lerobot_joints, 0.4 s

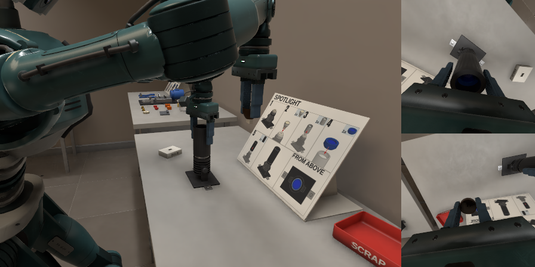R joints 106 36 -88 85 -78 102 -129, 504 -181 292, 0 0 -100, 0 100 0, 34. L joints 87 25 -87 91 -93 92 -95, 481 77 149, 0 0 -100, -33 94 0, 68. Torso joints 387. Base. Camera 209 -683 419, 32 90 -30, 94 -33 0
{"right_j1.pos": 105.5, "right_j2.pos": 35.8, "right_j3.pos": -87.8, "right_j4.pos": 84.8, "right_j5.pos": -78.2, "right_j6.pos": 102.2, "right_j7.pos": -129.4, "right_grip.pos": 31, "left_j1.pos": 87.1, "left_j2.pos": 24.9, "left_j3.pos": -87.1, "left_j4.pos": 90.6, "left_j5.pos": -92.6, "left_j6.pos": 91.9, "left_j7.pos": -95.1, "left_grip.pos": 62, "t1.pos": 386.7, "forward.pos": 0.0, "left.pos": 0.0, "turn_left.pos": 0.0}

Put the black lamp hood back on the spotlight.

{"right_j1.pos": 105.5, "right_j2.pos": 35.8, "right_j3.pos": -87.8, "right_j4.pos": 84.8, "right_j5.pos": -78.2, "right_j6.pos": 102.2, "right_j7.pos": -129.4, "right_grip.pos": 25, "left_j1.pos": 86.4, "left_j2.pos": 24.9, "left_j3.pos": -86.0, "left_j4.pos": 90.5, "left_j5.pos": -93.1, "left_j6.pos": 92.5, "left_j7.pos": -46.1, "left_grip.pos": 62, "t1.pos": 386.7, "forward.pos": -0.1, "left.pos": 0.0, "turn_left.pos": 0.0}
